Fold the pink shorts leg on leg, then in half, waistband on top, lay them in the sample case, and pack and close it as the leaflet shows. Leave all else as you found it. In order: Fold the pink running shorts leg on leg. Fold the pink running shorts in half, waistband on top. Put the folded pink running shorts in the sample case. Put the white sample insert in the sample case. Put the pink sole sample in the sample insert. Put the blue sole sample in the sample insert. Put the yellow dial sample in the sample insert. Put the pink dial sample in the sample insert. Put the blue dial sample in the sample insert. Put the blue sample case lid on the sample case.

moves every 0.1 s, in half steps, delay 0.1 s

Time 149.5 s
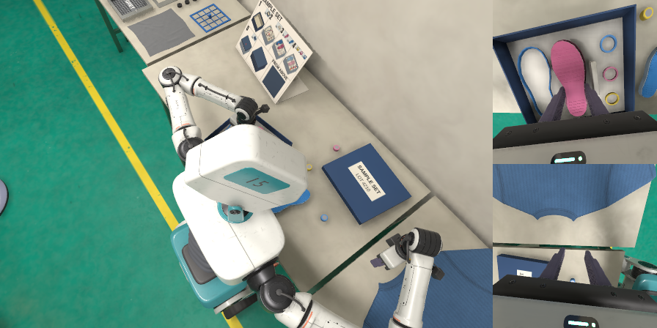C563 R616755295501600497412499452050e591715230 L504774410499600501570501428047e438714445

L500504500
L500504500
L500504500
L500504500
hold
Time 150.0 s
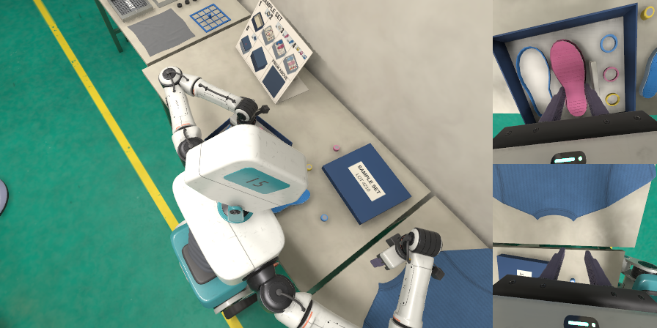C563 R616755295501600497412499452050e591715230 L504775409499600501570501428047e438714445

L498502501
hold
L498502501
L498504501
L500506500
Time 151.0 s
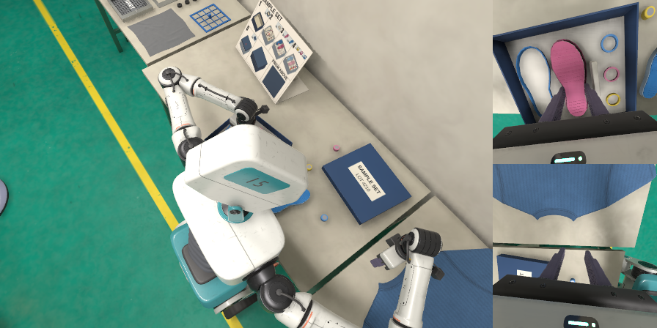C563 R616755295501600497412499452050e591715230 L503775410499600501570501428047e437714445

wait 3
L500502500500500500514
L500502500500502500510
hold
L500502500500500500500
hold
hold
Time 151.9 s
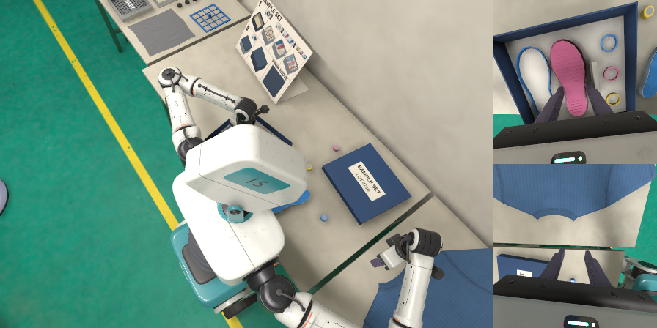C563 R616755295501600497412499452050e591715230 L503775409499600500569501428057e437714445

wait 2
L498490501
L498476501
L501464502501500502500
L509458498501500502505
L526454484501502502500
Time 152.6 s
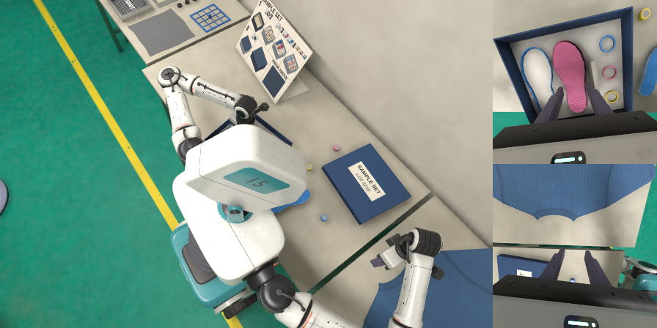C563 R616755295501600497412499452050e591715230 L503771410499600501569501428057e438713445

L542454466500506500500
L548470451500508500500
L547490444500508500507
L548500438500508500500
L550504434497506500500e599482492
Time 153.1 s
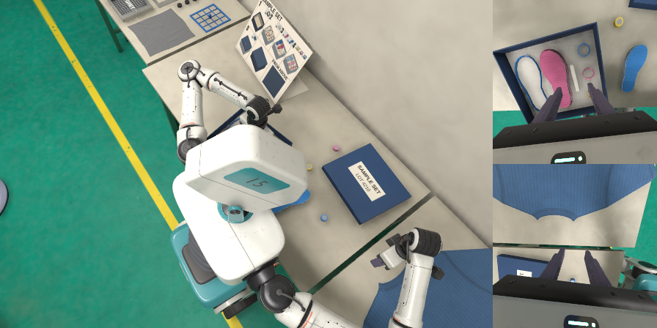C563 R616755295501600496412499452050e591715230 L514762400499600502565502424064e459709448

L550504429497506500500
L551500426499508498504
L551500426499508498500
L549500430499506498500
L546500432499508498500
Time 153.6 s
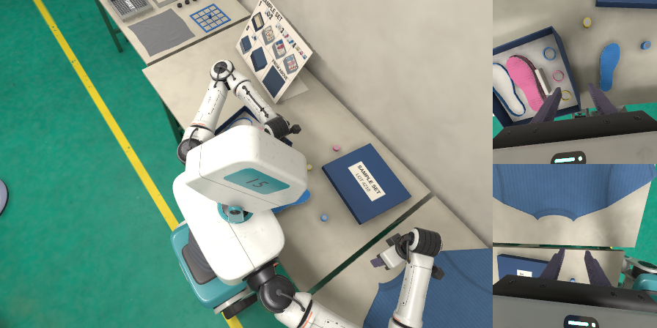C563 R616755295501600497412499452050e591715230 L527762381498600501560502420068e488705443

L544504434499508498503
L542522438499508498500
L539542440499508498500
L534556450499508498500
L527562463499508498500
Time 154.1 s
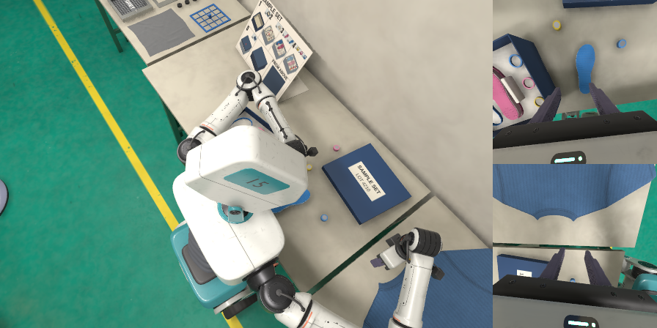C563 R616755295501600496412499452050e591715230 L539767363499600501554502416071e509705432

L515558477499506498500
L506550488
L503540495
L503530497
L500516500
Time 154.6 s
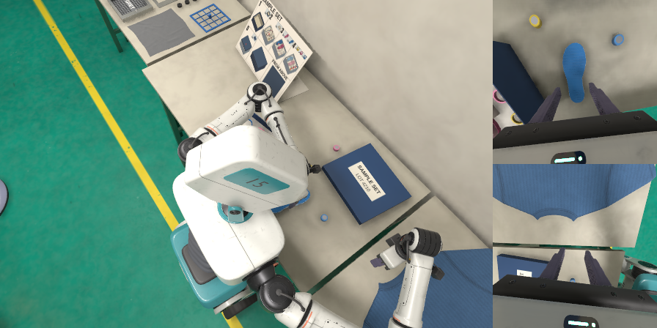C563 R616755295501600497412499452050e591715230 L543780357499600501551502414071e515713427

L501504502
hold
L500500500
hold
L497506500
L497512500500500500497
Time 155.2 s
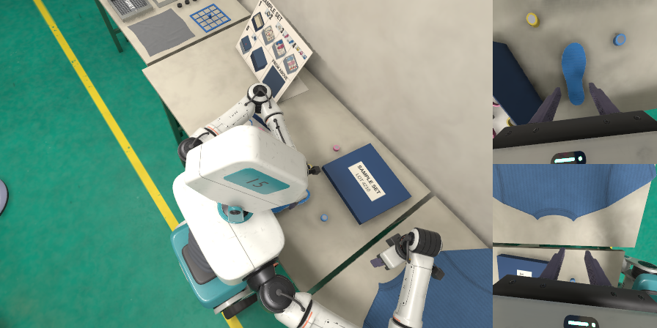C563 R616755295501600497412499452050e591715230 L543783357499600501551501414071e515714427

L497520500500500500507e500504503
L498524501500500500504
L499526498
L499528498499500498505
L502528499
